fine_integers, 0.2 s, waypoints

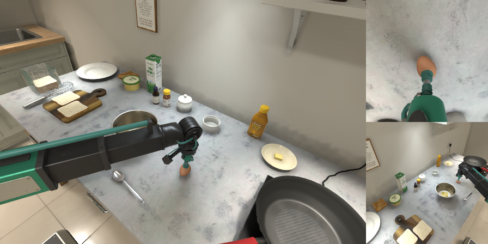R 682 -371 39, 0 0 -100, 0 100 0, 0. Camera 282 -612 650, 64 43 -64, 60 -80 6
68208,-37130,3927,10,31415,-4,0

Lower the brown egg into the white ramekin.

68700,-37081,5324,8,31416,1,0
